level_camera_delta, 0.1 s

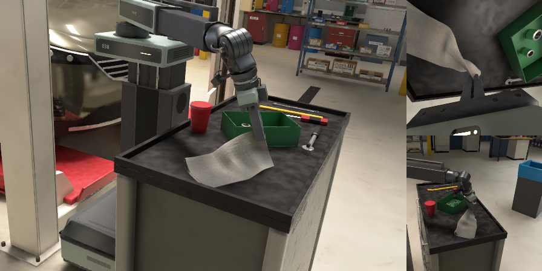R 191 373 994, 38 92 5, 17 -13 98, 3. Camera 1414, 3 36 93, 100 -9 0

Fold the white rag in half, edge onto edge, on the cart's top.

R500530500500500501501
